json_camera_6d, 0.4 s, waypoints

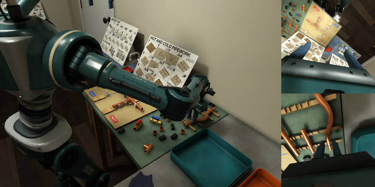R 250 120 938, -1 82 58, 57 48 -67, 24. L -184 -412 881, -1 82 58, -85 -31 43, 110. Base. Camera 683, 1 -82 -58
{"right": {"position": [0.250, 0.120, 0.938], "rotation": [0.822, -0.322, 0.470, 0.570, 0.477, -0.669], "gripper": 0.024}, "left": {"position": [-0.184, -0.412, 0.881], "rotation": [-0.526, 0.488, -0.697, -0.851, -0.307, 0.427], "gripper": 0.110}, "base": [0.000, 0.000, 0.000]}

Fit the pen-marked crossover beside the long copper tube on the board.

{"right": {"position": [0.250, 0.137, 0.950], "rotation": [0.822, -0.322, 0.470, 0.570, 0.476, -0.669], "gripper": 0.024}, "left": {"position": [-0.184, -0.412, 0.881], "rotation": [-0.526, 0.488, -0.697, -0.851, -0.307, 0.427], "gripper": 0.110}, "base": [0.000, 0.000, 0.000]}
